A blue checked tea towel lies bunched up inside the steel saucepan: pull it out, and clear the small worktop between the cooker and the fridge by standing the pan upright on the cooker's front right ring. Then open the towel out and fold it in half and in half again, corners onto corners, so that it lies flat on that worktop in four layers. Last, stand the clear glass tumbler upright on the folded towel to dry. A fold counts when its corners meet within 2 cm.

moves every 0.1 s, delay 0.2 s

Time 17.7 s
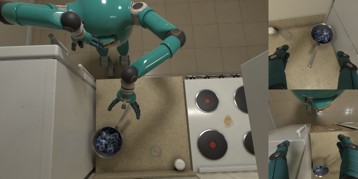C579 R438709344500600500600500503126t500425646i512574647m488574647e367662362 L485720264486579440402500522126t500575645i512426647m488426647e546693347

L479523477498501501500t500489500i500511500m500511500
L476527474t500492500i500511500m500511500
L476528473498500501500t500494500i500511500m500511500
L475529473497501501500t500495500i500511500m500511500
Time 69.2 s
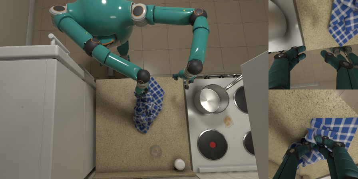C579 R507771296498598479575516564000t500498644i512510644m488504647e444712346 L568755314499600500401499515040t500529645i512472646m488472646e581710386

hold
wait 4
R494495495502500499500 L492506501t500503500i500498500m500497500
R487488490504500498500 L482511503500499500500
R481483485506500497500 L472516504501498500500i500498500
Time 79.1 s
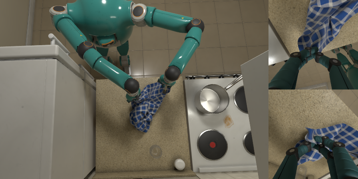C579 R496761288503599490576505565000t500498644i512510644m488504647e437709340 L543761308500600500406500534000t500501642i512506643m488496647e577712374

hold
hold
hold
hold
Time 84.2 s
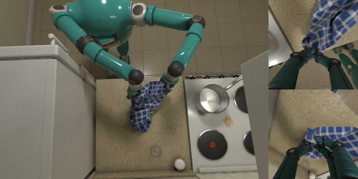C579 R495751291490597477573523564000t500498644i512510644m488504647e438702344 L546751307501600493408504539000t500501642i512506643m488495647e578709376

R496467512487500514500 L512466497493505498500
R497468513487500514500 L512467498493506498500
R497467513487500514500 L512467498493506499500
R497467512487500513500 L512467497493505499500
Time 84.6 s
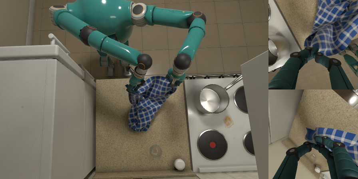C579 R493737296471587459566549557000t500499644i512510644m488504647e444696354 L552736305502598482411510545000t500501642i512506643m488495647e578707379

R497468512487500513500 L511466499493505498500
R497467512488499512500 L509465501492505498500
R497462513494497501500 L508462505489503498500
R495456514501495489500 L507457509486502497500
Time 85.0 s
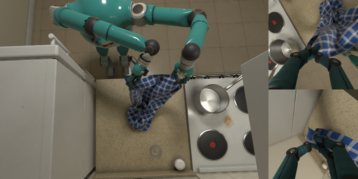C579 R492722300456569443554571545000t500499644i512510644m488504648e449692363 L557722305502596472416517551000t500501642i512506643m488495647e578705381

R493452515504494484500 L504454513484502496500
R494452515504493483500 L502454516484502496500
R496452514504493483500 L504454516484502497500
R496453514504494483500 L505454515484502497500t500480487
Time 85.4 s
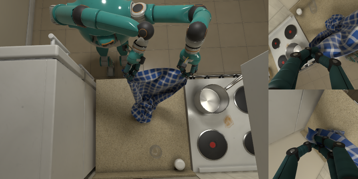C579 R490702307472575440560563550000t500499644i512510644m488504647e440677367 L559702309505587451419532549000t500501642i512506643m488495647e578702387

R495453514505494483500 L504454515484502496500
R495452514504493483500 L503454516484502496500e500495510
R495453515503493483500e478488500 L503455518484501497500e500494509
R496454517502493483500e479490498 L503455519484501496500e499495507
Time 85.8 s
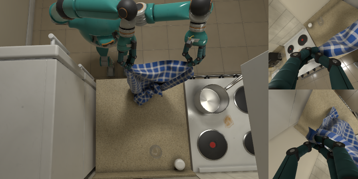C579 R489681313498583444569542559000t500499644i512511644m488503647e427665370 L561681315507573432422547541000t500500642i512506643m488495647e579700392

R496455520500493484500e476490498 L503456522483501495500
R497455524497493484500e473489501 L502456524483500495500
R497455526495493484500e473491502 L502456527483499495500
R497456526495492484500e476493500 L502457528482500495500
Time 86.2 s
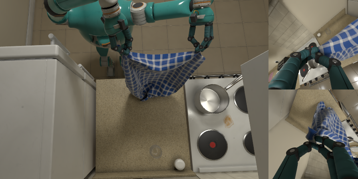C579 R488661322525580446570524568000t500499644i512511644m488503647e417660370 L563661324510552415426561529000t500500642i512506643m488495647e579698396

R497458526495492484500e480493500 L502458527483500495500
R498462523495493485500e484495500 L502462524485499495500
R498471518497495489500e490498501 L501471518488499496500
R499480513498497493500e495498502 L500480512491500498500
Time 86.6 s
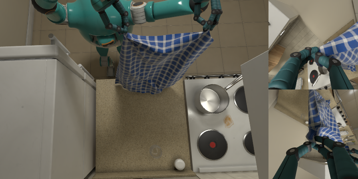C579 R487642333550567445566513574000t500499644i512511644m488503647e407656370 L564642336514529405431571511000t500500642i512506643m488495647e578696398

R501490506499498496500 L501490506
R501498501499499499500
hold
hold
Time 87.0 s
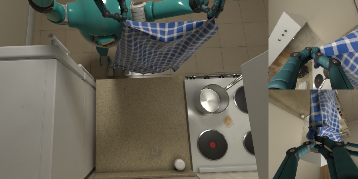C579 R487634338558560445564508577000t500499644i512511644m488503647e404655371 L564634341515518403433574504000t500500642i512506643m488496647e578695397

hold
hold
hold
hold
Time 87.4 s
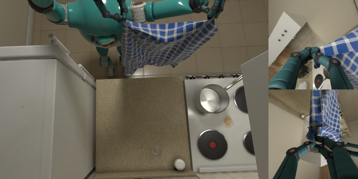C579 R487634338558560445564509577000t500499644i512511644m488503647e404656371 L564634341515518403433574504000t500500642i512506643m488496647e578695397

hold
hold
hold
hold
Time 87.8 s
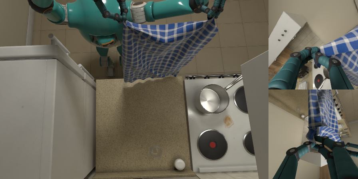C579 R487634338558560445564509577000t500499644i512511644m488503647e404656371 L564634340515518403433574504000t500500642i512506643m488496647e578695397

hold
hold
hold
hold
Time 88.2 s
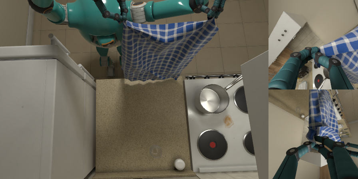C579 R487634338558560445564509577000t500499644i512511644m488503647e404656371 L564634340515518403433574504000t500500642i512506643m488496647e578695397

hold
hold
hold
hold
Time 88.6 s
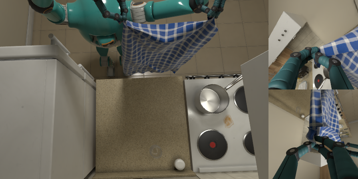C579 R487634338558560445564509577000t500499644i512511644m488503647e404656371 L564634341515518403433574504000t500500642i512506643m488496647e578695397

hold
hold
hold
hold
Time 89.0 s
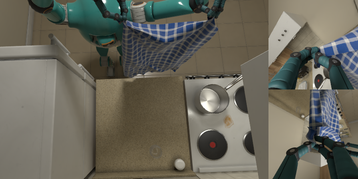C579 R487634338558560445564509577000t500499644i512511644m488503647e404656371 L564634341515518403433574504000t500500642i512506643m488496647e578695397

hold
hold
hold
hold
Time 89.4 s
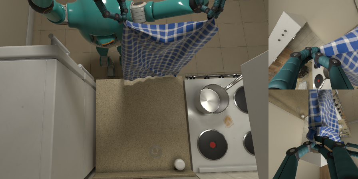C579 R487634338558560445564509577000t500499644i512511644m488503647e404656371 L564634341515518403433574504000t500500642i512506643m488496647e578695397

hold
hold
hold
hold
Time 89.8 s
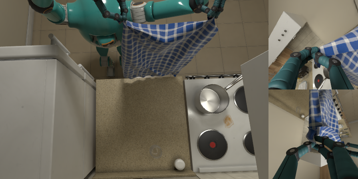C579 R487634338558560445564509577000t500499644i512511644m488503647e404656371 L564634341515518403433574504000t500500642i512506643m488496647e578695397

hold
hold
hold
hold
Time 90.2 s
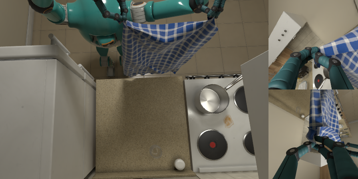C579 R487634338558560445564509577000t500499644i512511644m488503647e404656371 L564634341515518403433574504000t500500642i512506643m488496647e578695397

hold
hold
hold
hold
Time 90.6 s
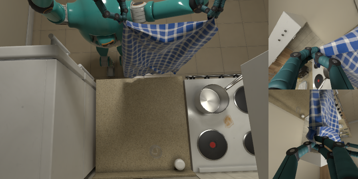C579 R487634338558560445564509577000t500499644i512511644m488503647e404656371 L564634341515518403433574504000t500500642i512506643m488496647e578695397

hold
hold
hold
hold
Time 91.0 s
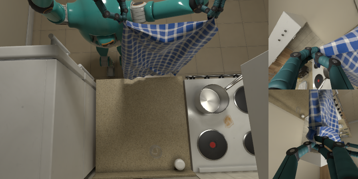C579 R487634338558560445564509577000t500499644i512511644m488503647e404656371 L564634341515518403433574504000t500500642i512506643m488496647e578695397

hold
hold
hold
hold
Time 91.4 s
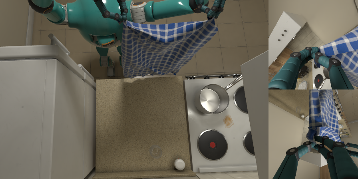C579 R487634338558560445564509577000t500499644i512511644m488503647e404656371 L564634341515518403433574504000t500500642i512506643m488496647e578695397

hold
hold
hold
hold
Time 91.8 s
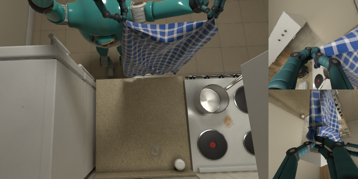C579 R487634338558560445564509577000t500499644i512511644m488503647e404656371 L564634341515518403433574504000t500500642i512506643m488496647e578695397

hold
hold
hold
hold
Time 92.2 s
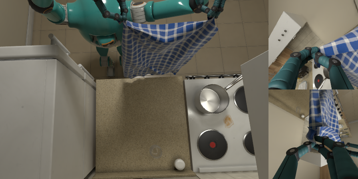C579 R487634338558560445564509577000t500499644i512511644m488503647e404656371 L564634341515518403433574504000t500500642i512506643m488496647e578695397

hold
hold
hold
hold
hold
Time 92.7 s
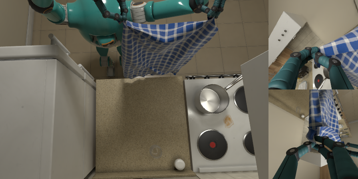C579 R487634338558560445564509577000t500499644i512511644m488503647e404656371 L564634341515518403433574504000t500500642i512506643m488496647e578695397

hold
hold
hold
hold
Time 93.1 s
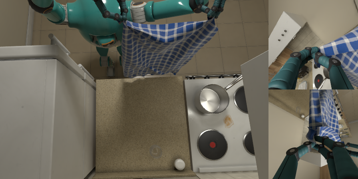C579 R487634338558560445564509577000t500499644i512511644m488503647e404656371 L564634341515518403433574504000t500500642i512506643m488496647e578695397

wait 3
R498506509499495499500 L502507510502500500500
R495515518498489500500e474506480 L503514519504500500500
R493521520499488503500e481510477 L503520521505499500500
R495524516500490507500e492509483 L502525517507499501500
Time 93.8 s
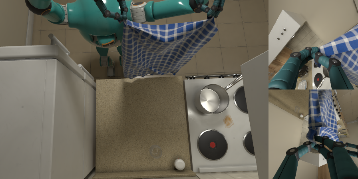C579 R487636340561559447560510580000t500499644i512511644m488503647e402656369 L565636343515520403433574505000t500500642i512506643m488496647e578695398

R499528509502495512500 L503529509509500501500
R502530504503499516500 L502530503510501502500
R502532501504500518500 L501532500510501502500
R502532499504501518500 L500532500510500502500
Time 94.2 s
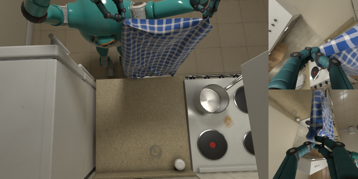C579 R485648346558568455549516586000t500499644i512511644m488503647e397659362 L565648349515531406432572513000t500500642i512506643m488496647e580700404

R501531499503501518500i500484493 L500532500510500502500
R501531500503501518500 L500531500510500502500
R502532500504501518500 L501531499510500502500
R502532500504501518500 L501532499510501502500
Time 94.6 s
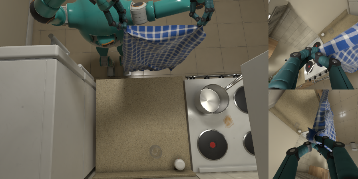C579 R485662346537583458544524587000t500499644i512511644m488503647e404660362 L565662349514545412430567523000t500500642i512506643m488496647e582705411

R502532500503501518500 L500532500509501502500
R502532500503501518500 L500532500509500501500
R502532499504501517500e520505504 L500531499510500502500
R502534498504501517500e517503507 L500533498511500502500e500508509
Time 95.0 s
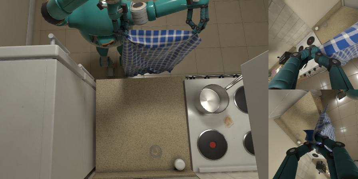C579 R485677346512592462538531587000t500499643i512511644m488504648e414663363 L566677349512557419428561533000t500500642i512506643m488496647e583710418

R501540497506501515500e514507500 L500539497513500502500e500508509
R501546496509500513500e513514489 L501545497515500501500e499507510
R501550495510501513500e514519485 L501549495517500501500e499505509
R501551495510501513500e516521486 L500549495517500502500e499502507
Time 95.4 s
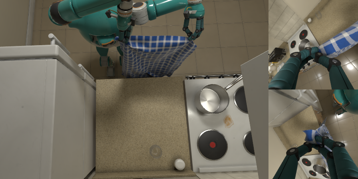C579 R485693345489595470532532589000t500499643i512510644m488503647e422666364 L566694349510571431427553543000t500500642i512506643m488497647e583713423

R502552495510501513500e517523487 L500550495517500502500e498500504
R503553496510500512500e519524489 L501551495518499502500e499498501
R503551492510500512500e520524492 L502550492518499502500e500495495
R502548488509501512500m500487492e522525496 L501546487516500501500e501493488
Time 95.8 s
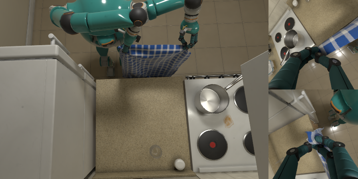C579 R485716344469594485527524593000t500502642i512512645m488494643e429675358 L566716347509587451425538555000t500500642i512506643m488497646e582715427

R501539477501500507500e515519496 L500538477511500501500
R501531466493498503500 L501530466506500501500
R501522458489497500500 L501522457
R502518453487497498500 L502518451
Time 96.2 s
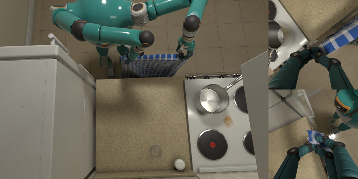C579 R486735336456589491524521595000t500502642i512512645m488493642e437685355 L566735339507595471424524561000t500500642i512506643m488497646e582712422

R502515451486496497500 L502515450
R501514451486496497500 L501514450
R501513451485496498500 L501513450499500499500
R502512451485496498500 L502511449
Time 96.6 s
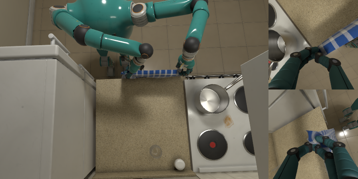C579 R486743315459587472520538590000t500502642i512512645m488493642e438690352 L567743318507596472424523561000t500500642i512506643m488497646e583708406

R502508450484496498500 L502508449497500499500e491496460
R502505450482495499500 L502505449495500498500
R502503451481495499500 L502502450494500497500
R502504450482495499500 L502504450495500497500
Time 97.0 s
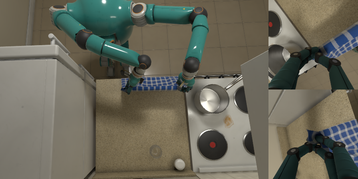C579 R487748293463579451517557580000t500502642i512512645m488493643e439695349 L568748295508595470425525561000t500500642i512506643m488497646e580706386

R502503449482495499500 L502502449495500498500
R501504449481495499500 L501503449495499498500
R501505452481495499500 L501504451495500497500
R502509456483495499500i500482492 L502508456495500497500e478504467
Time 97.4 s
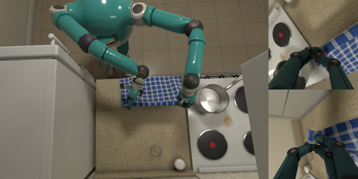C579 R488749270468563429512577563000t500502642i512512645m488493643e441702347 L568749273511593464425531559000t500500642i512506643m488497646e573707369

R501517465487496499500 L502517466496500498500
R501525477491497499500 L501525478497500499500
R501530487494498499500 L501531489
R500534494497499499500 L501533496
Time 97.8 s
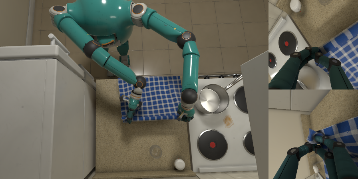C579 R489757252474546415510589545000t500502642i512512645m488493643e443717344 L569757255514590459426537557000t500500642i512506643m488497646e563712353

R500535498498499499500 L500534498
R500534498498499499500t500520486 L500534499
R499530499e499524498 L500529499
R499523499499500500500e499521499 L501522500500500499500
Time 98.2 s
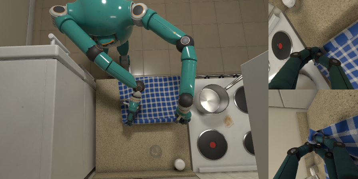C579 R489771250476543413510590542000t500502642i512512645m488493643e444727343 L569771253514590458426538556000t500500642i512506643m488497646e564718352

R499511499e500510500 L501511500
Re500503500
R500498500 L500499500
hold
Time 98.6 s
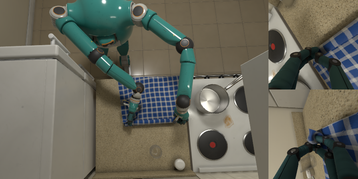C579 R489778250476542413510591541000t500503642i512512645m488493643e444733343 L569778253515590459427538556000t500500642i512506643m488497646e564720352

L500501500
hold
hold
hold
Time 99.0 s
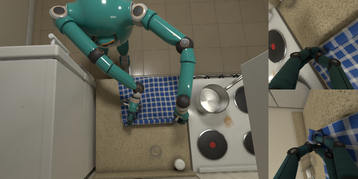C579 R489778250476542413510591541000t500503642i512512645m488493643e444733343 L569778253515590458427538556000t500500642i512506643m488497646e564720352

hold
hold
hold
hold
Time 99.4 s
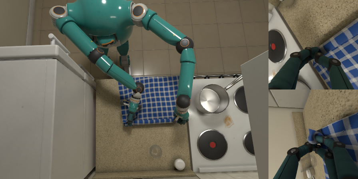C579 R489778250476542413510591541000t500503642i512512645m488493643e444733343 L569777253515590458427538556000t500500642i512506643m488497646e564720352

hold
hold
hold
hold
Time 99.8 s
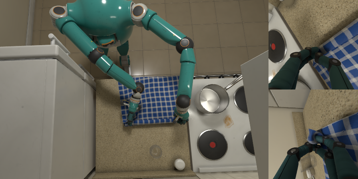C579 R489778250476542413510591541000t500503642i512512645m488493643e444733343 L569777253515590458427538556000t500500642i512506643m488497646e564720352

hold
hold
hold
hold
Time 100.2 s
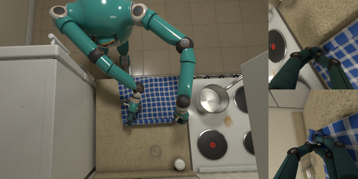C579 R489777250476542413510591541000t500503642i512512645m488493643e444733343 L569777253515590458427538556000t500500642i512506643m488497646e564720352

R500499500 L500498500
R501491500499500500500 L501491500499500500500
R501480500497500501500 L501480500498500500500
R502468500496500501500 L501468501498500499500
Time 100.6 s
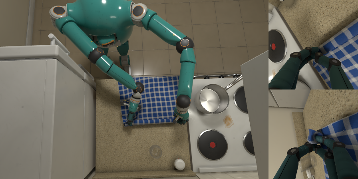C579 R489777250476542413510591541000t500503642i512512645m488493643e444733343 L569777253515590458427538556000t500500642i512506643m488497646e564720352

R502459501495500501500 L502459501498500499500
R502454501495500502500 L503453500497500499500
R503452501494500502500 L502451500497500499500
R503451500494500502500 L502451501497500499500
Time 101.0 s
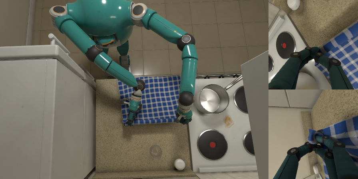C579 R490762250475536410509593535000t500503642i512512645m488493643e443724343 L570761253516588455427541555000t500500642i512506643m488497646e565715354

R502451501494500502500 L503451500497500499500
R502450501494500502500 L503450500497500498500e492481500
R503454500494500502500 L502453500497500498500e491481499
R502468500496500501500 L502468500e493487499
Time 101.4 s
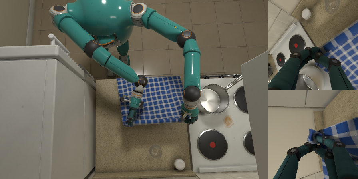C579 R491740251474527407506596526000t500503642i512512645m488493643e444714345 L571739253517586451427544553000t500500642i512506643m488497646e563708355

R502489500498499501500 L502489499499500499500
R501513498499499500500 L502513497
R500533498501499498500 L501533496501500500500
R500541498503499497500 L501542496
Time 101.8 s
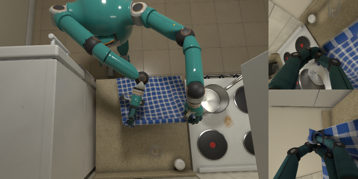C579 R492729251474522406504598522000t500503642i512512645m488493643e445710347 L571729253518584449428547551000t500500642i512506643m488497646e561702354

R500541498503499498500 L500541496501500501500
R500541499503499498500 L500541497
R500541499503499498500 L500542497501500500500
R500542498503499498500 L501542497501500500500
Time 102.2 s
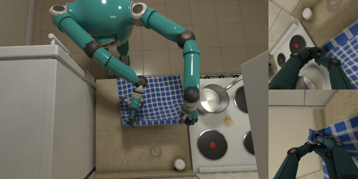C579 R492747250477526406507596525000t500503642i512512645m488493643e444716345 L572747251518585450428545552000t500500642i512506643m488497646e563709354

R499541498503500498500 L500541497501500501500
R499540498503499498500 L500540497501500501500
R500536499503499497500 L500536497501500500500
R500527499 L500528498501500500500
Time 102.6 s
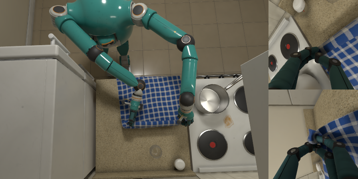C579 R492765249478531408510595530000t500503642i512512645m488493643e444726344 L572765250517586452427544553000t500500642i512506643m488497646e565716353

R500518500501500499500 L500519499
R500509500 L500509500
R500503500
R500501500501499500500
